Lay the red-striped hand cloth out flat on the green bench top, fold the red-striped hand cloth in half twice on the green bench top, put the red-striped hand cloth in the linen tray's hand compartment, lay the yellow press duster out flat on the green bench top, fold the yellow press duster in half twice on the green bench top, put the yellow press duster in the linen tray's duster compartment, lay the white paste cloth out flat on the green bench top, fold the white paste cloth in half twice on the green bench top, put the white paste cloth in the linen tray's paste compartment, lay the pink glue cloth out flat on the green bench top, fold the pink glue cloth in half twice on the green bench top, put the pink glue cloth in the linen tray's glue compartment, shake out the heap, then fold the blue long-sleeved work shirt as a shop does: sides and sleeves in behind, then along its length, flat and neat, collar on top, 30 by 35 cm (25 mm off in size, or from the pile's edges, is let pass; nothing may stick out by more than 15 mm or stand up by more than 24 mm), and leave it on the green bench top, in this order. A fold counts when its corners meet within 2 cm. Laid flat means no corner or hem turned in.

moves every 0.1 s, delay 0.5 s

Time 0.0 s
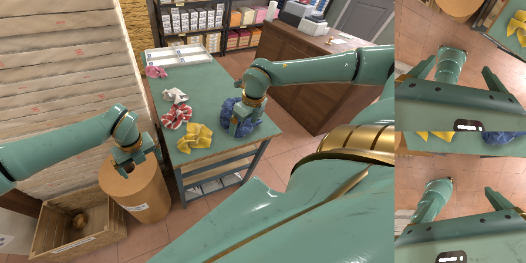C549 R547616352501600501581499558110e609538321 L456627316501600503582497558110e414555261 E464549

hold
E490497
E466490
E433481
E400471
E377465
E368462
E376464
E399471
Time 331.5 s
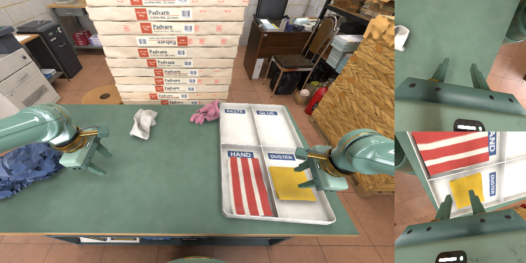C548 R585621308492598520506480598040e641550248 L430618319519598505498506400050e373554259 E500548

B500502500
B500509500
B500518500
B501527500
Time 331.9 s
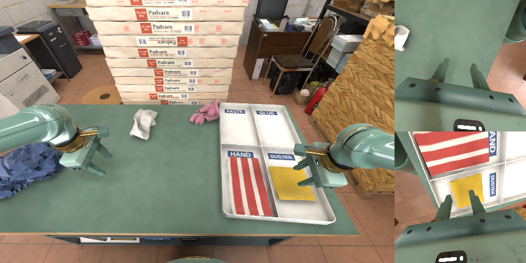C548 R585620308492598519506481598040e640550250 L430618320519598505498506400050e373554259 E500548

B501536499
B501543499
B500548499
B500551500
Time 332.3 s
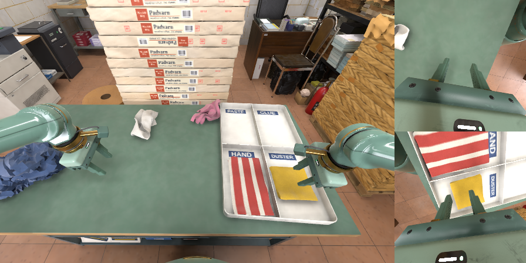C548 R584621308491598519506481598040e640550250 L429618319519598505498506400050e373554259 E500548

B501554500
B501554499
B501552499
B501548500
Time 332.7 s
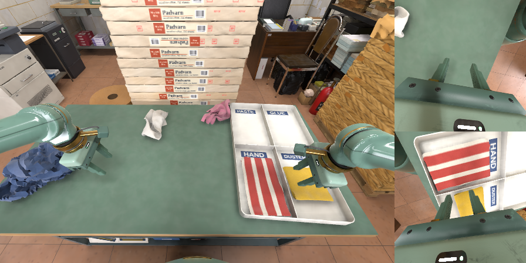C548 R585621308491598519506481598040e640550250 L430618319519598505498506400050e372554259 E500548

B501543500
B500535500
B500527500
B500518500
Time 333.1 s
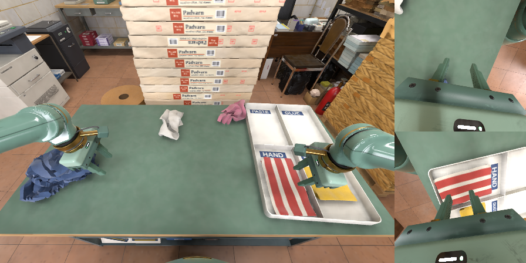C548 R585620308492598519506481598040e641550250 L430619319519598505498506400050e373554259 E500548

hold
hold
hold
hold
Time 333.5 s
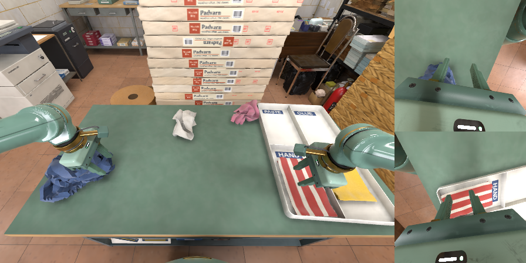C548 R585620308492598519506481598040e642550250 L430619319519598505498506400050e375554259 E500548

hold
R486501515502499502495 L506503514503501498494
R474503530505498504491 L514505529506501497489
R468505539506497505500 L517506537507501497500
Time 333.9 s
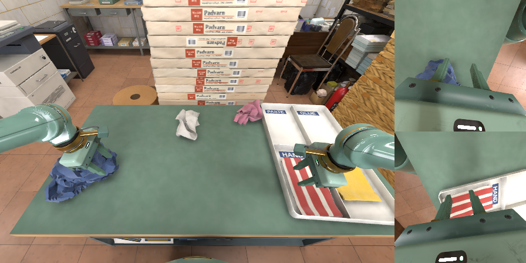C548 R585620308492598519506481598040e640550250 L430618320519598505498506400050e373554259 E500548

R467504539506497504495 L516504537507501496494
R466503538506498505500 L516504536508501496500
R466502538507498505496 L517504535508501496494
R467503538507497505500 L518505536508501496500
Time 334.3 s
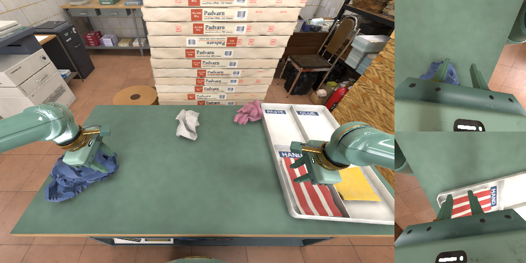C548 R581621313489597521505479598031e640552253 L432619324521597508497509400039e373555261 E500548

R467503537507497505496 L517505537508501496495
R467504536507497505500 L516504536508501496500
R468503536507498505495 L516503535508501496494
R469503537507498505500 L516503535509501496500
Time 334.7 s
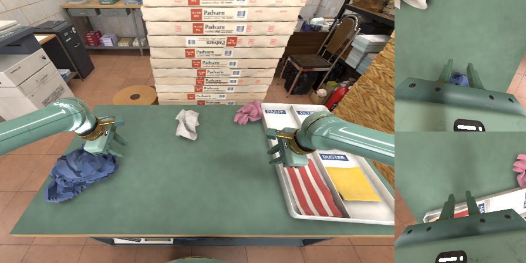C548 R567623329482594528504472596022e632560266 L439621339526595517497518402027e379561269 E500548

R468504538507497504496 L516503535509501497495
R468504537506497504500 L516504536508501497500
R468502536507498505500 L515504537508501496496
R468502537507498505500 L516504536508501496500
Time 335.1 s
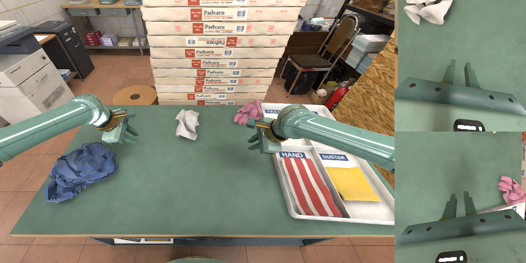C548 R553625344474590535502464593013e622566277 L446623354532591526496529404016e386566276 E500548

R468503538507497505491 L517504536508500496495
R469503539507497505500 L517504536508500496500
R471502536506498505500 L516504532508501497500
R482500522504499503500 L510502520
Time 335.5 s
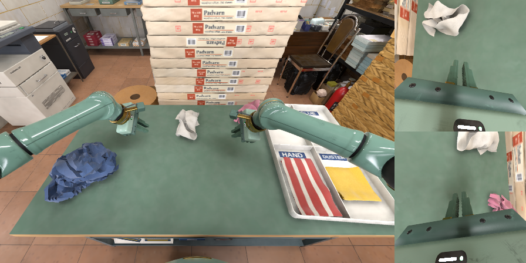C548 R538627362466584542501455589008e607573288 L453626371538585536496540409005e398572285 E500548

R494499508 L503500507503500499500
hold
hold
hold
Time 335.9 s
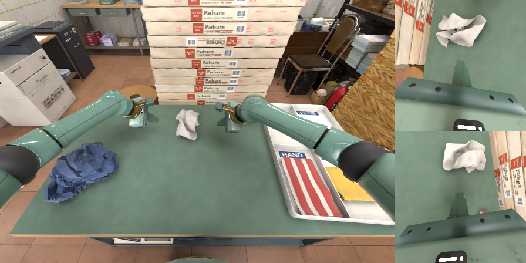C548 R526628376459578547501449586000e595575294 L460627384543580543497548412000e407575290 E500548

hold
hold
R500498499 L500498500
Re504500502 Le497499502
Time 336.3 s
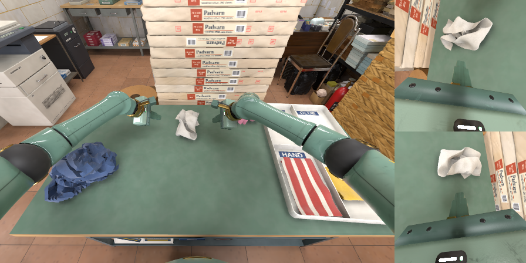C548 R523628380457576548501447585000e588576296 L461628387544577545498552414000e412576292 E500548

hold
Re505504502 L500500499e495504501
R500497500501500500500e505506502 L500498499e494506501
Re506508503 L500499499e493508502
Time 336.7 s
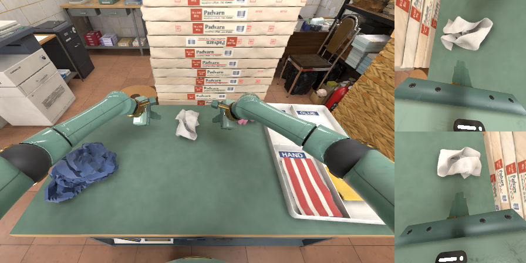C548 R523628380457576549501447585000e588576296 L461628387544577546498552414000e412576292 E500548

Re505508504 Le494508502
Re505509504 Le493510502
Re506510505 Le493510503
Re506511505 Le492510503
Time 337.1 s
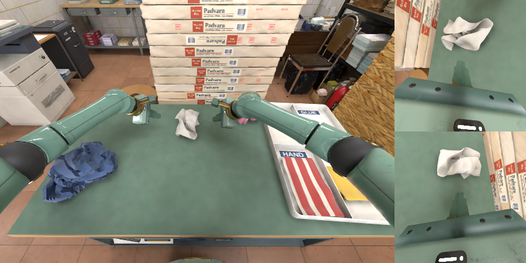C548 R523626379457576549501447585000e589574296 L461625387544577546498552414000e411573292 E500548

Re506511505 Le492511503
Re506511506 Le492512504
Re506512506 L501498499500500500500e492513504
Re506512507 Le492513504
